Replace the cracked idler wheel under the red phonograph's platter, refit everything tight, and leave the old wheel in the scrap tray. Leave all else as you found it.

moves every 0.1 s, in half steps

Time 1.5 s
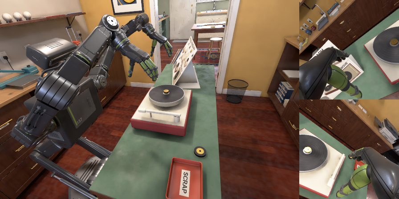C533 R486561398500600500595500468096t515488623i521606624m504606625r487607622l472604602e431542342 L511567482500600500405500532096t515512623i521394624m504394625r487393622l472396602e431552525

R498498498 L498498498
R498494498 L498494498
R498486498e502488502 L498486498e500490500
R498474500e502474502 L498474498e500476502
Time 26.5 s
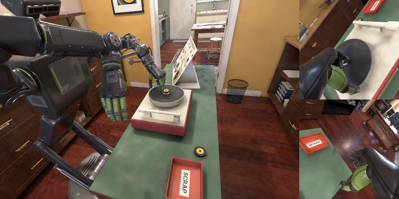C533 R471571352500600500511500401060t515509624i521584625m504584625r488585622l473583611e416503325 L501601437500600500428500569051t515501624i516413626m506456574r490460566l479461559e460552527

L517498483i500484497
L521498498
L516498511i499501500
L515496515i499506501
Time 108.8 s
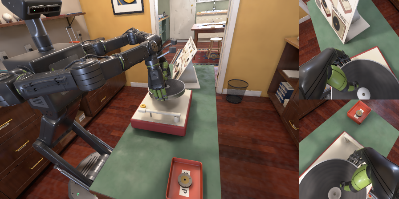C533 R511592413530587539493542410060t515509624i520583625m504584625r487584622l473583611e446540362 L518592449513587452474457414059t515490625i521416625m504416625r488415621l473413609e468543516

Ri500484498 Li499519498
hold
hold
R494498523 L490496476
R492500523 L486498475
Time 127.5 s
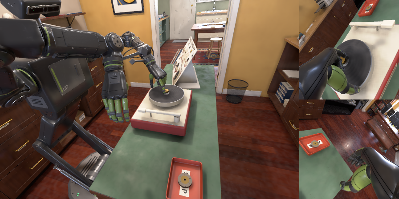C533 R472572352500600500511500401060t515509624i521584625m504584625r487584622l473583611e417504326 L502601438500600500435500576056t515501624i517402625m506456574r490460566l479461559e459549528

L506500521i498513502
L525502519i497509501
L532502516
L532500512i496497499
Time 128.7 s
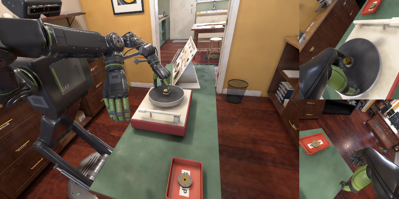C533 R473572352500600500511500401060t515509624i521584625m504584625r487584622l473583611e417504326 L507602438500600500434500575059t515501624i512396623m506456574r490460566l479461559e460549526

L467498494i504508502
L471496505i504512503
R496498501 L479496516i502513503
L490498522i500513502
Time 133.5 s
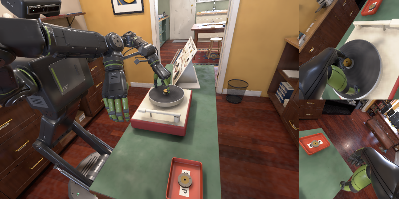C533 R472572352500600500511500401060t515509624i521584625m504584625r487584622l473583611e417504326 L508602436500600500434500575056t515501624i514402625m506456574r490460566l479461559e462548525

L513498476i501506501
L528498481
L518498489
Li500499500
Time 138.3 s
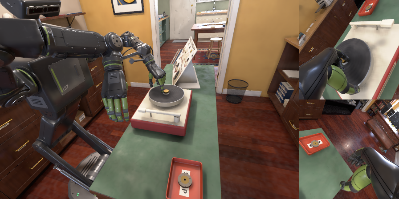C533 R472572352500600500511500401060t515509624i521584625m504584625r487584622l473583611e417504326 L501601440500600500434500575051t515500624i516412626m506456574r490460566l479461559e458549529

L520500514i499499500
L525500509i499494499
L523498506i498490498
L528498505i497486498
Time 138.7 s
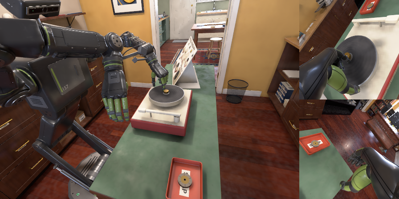C533 R472572352500600500511500401060t515509624i521584625m504584625r487584622l473583611e417504326 L506601443500600500435500576048t515501624i517418627m506456574r490460566l479461559e457549530

L529498497i496483497
L523498484i497480497e515490485
L511498476i498481497e517492483
L492498476i500490498
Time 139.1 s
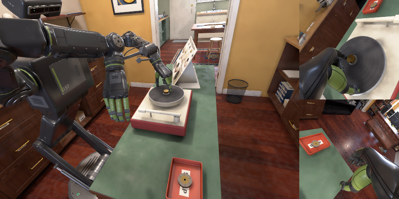C533 R473572352500600500511500401060t515509624i521584625m504584625r487584622l473583611e417504326 L510602440500600500434500575058t515501624i513398624m506456574r490460566l479461559e460548527

L479496482i501503501
L477496479i502508502
L488496477
L509498475i501508501
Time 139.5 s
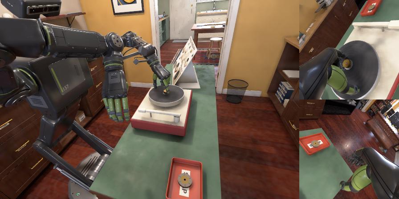C533 R472572352500600500511500401060t515509624i521584625m504584625r487584622l473583611e417504326 L507601435500600500434500575056t515501624i515403625m506456574r490460566l479461559e462548525

L528496479i501506501
L523496488i500502500
hold
Li500499500
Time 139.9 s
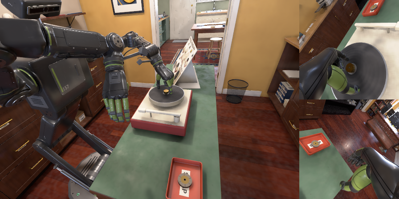C533 R472572352500600500511500401060t515509624i521584625m504584625r487584622l473583611e417504326 L512601433500600500434500575054t515501624i515407625m506456574r490460566l479461559e465548521

L496496499
hold
L498486498500498500500
L500474498500492500500
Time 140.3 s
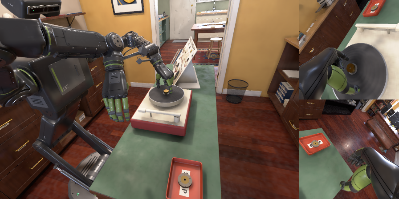C533 R472572352500600500511500401060t515509624i521584625m504584625r487584622l473583611e417504326 L512599433500600500433500574054t515501624i515406625m506456574r490460566l479461559e465548522

L498472498500474500500
L499480496500454500500
L501488492500436500500e522486468
L504492491502424500500e530482457
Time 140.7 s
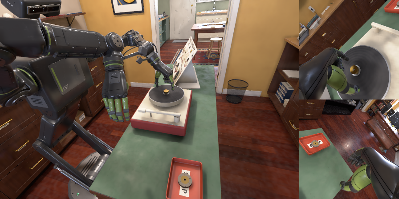C533 R472572352500600500511500401060t515509624i521584625m504584625r487584622l473583611e417504326 L512596432499600499410500543054t515501624i515406625m506456574r490460566l479461559e467545518

L504494491502420498500
L501496492500424498500
L501496494500442500500
L501496496502462500500
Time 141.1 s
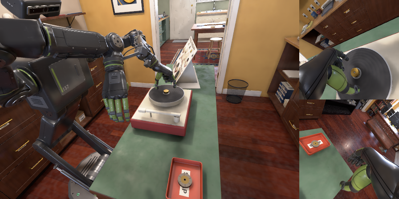C533 R472572352500600500511500401060t515509624i521584625m504584625r487584622l473583611e417504326 L513595431500600499400500495054t515501624i515406625m506456574r490460566l479461559e474544507

L498498498502480500500
hold
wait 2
Li500499500m500500501
Lt500503500i502496500m499499511
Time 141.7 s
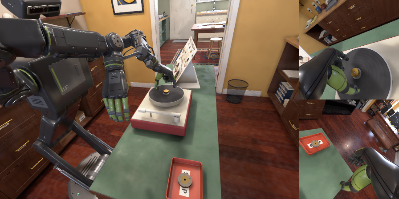C533 R472572352500600500511500401060t515509624i521584625m504584625r487584622l473583611e417504326 L513595431500600500401500489054t515501624i515406625m506456574r490460566l479461559e475544504

Lt500507500i505492500m498487534
Lt500510499i507491499m499456547
Lt500509499i507493499m501442538
Lm502452517
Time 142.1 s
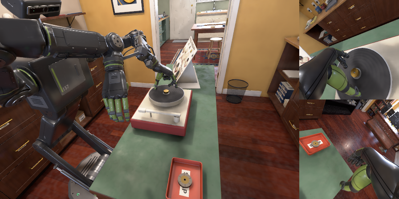C533 R472572352500600500511500401060t515509624i521584625m504584625r487584622l473583611e417504326 L513595431500600500401500489087t515510623i522396625m505420623r490460566l479461559e475544504

Lm501474502
hold
hold
L498502500t500488502i500511501m500512500
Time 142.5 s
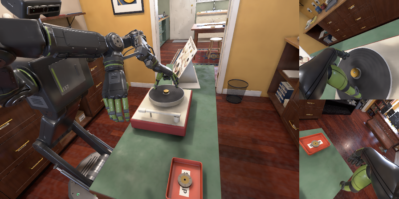C533 R472572352500600500511500401060t515509624i521584625m504584625r487584622l473583611e417504326 L513595431500600500401500489096t515513623i524394624m506394625r490460566l479461559e475544504

L496508499t500483502i500512501m500512500
L496512499t500485501i500513500m500512500
L498512498t500490500i500511500m500512500
L498512498t500491499i500512500m500512500
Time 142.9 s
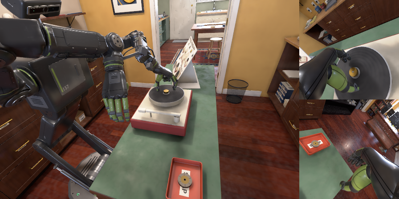C533 R472572352500600500511500401060t515509624i521584625m504584625r487584622l473583611e417504326 L513598431500600500401500489071t515495625i524410625m506409625r490460566l479461559e475545504

L498512498t500488500i500512500m500512500
L498512500t500489500i500511500m500512500
L498508500t500499500i500501500m500501500
L496504499t500495499i500502499m500503499r500500499l500500499
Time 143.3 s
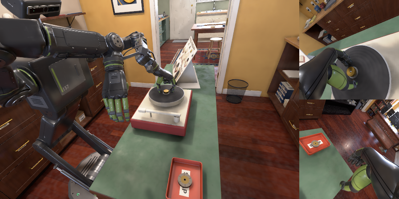C533 R472572352500600500511500401060t515509624i521584625m504584625r487584622l473583611e417504326 L514601431500600500401500489046t515484625i524423626m506423626r490460566l479461559e476546504

L496500499t500497500i500504500m500504500r499500500l500500501
Li500505500m500505500
Lt500499500i500500501m501500500l500500501
Lt500496500i500504500m500504500
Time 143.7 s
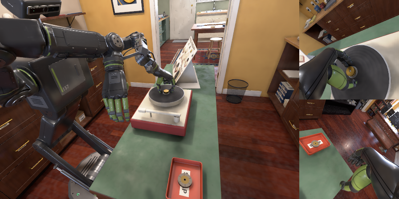C533 R472572352500600500511500401060t515509624i521584625m504584625r487584622l473583611e417504326 L513601431500600500401500489041t515481624i524426625m506426625r489460566l479461560e476546504

L498496500500502500500t500489500i500512500m500512500r501500500e500494500
L498496500500504500500t500489500i500513500m500512500e500494502
L498496500500504500500t500495500i500502500m500504500e498496502
L498498500500508500500t500496499i499502499m500501499r500500499l500500499
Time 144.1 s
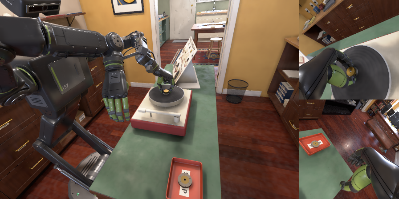C533 R472572352500600500511500401060t515509624i521584625m504584625r487584622l473583611e417504326 L514601431500600500400500492023t515474625i524435626m506435626r490460566l479461560e475545505

L496496499500522498500t501491497i499503498m500503498r500500497l500500497
L498496498500538498500t501488496i499506498m500506497l501500497
L500498500500564500500t501489497m500506498r500500497
L498496500500584502500t500489497i500506499r500500497l501499498e467498559
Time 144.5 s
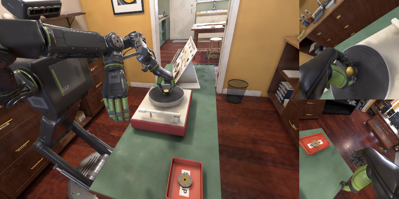C533 R472572352500600500511500401060t515509624i521584625m504584625r487584622l473583611e417505326 L513601431500600501402500522021t517472624i523436625m506436624r490460563l479461557e472546511

L498496500498586500500t498489497l501500498
L498496500498582500500r500500497l500500498e477496534
L496496499498580500500t495489498r500500497l500500498
L496496497498578500500
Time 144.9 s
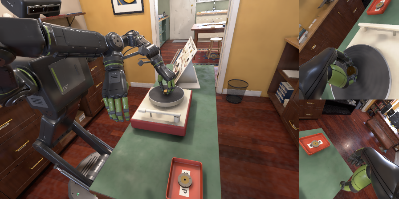C533 R472572352500600500511500401060t515509624i521584625m504584625r487584622l473583611e417504326 L513601431500600500435500576020t519471624i524436625m506436625r491460560l479460554e467546519

L498498500500576500500t493490497r500499497l500499498
L500498502500576500500
L498498500500578500500
L500498500498558500500t491490497m500505498r499499499l500499498
